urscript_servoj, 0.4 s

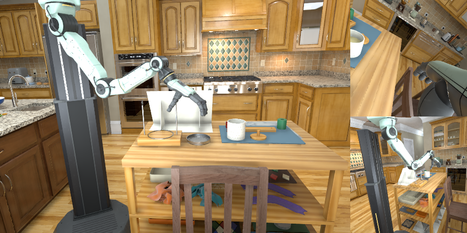R joints -43 31 86 -1 -81 1, 569 483 221, -1 0 -100, 75 67 -1, 115, tips 19 -35 135, 27 147 135, 5 147 135, -16 147 131. Torso joints 842. Base. Camera 1511 37 496, -89 37 -27, 39 92 -3
servoj([-0.7545, 0.5477, 1.4985, -0.0131, -1.4057, 0.0247])
rq_move(0)
set_thumb([0.019, -0.035, 0.135])
set_index([0.027, 0.147, 0.135])
set_middle([0.005, 0.147, 0.135])
set_ring([-0.016, 0.147, 0.131])
set_torso([0.842])
set_base([0.000, 0.000, 0.0000])

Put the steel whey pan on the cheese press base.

servoj([-0.9475, 0.5327, 1.3798, -0.2259, -1.3076, 0.3628])
set_index([0.027, 0.146, 0.134])
set_base([0.000, 0.000, -0.0002])
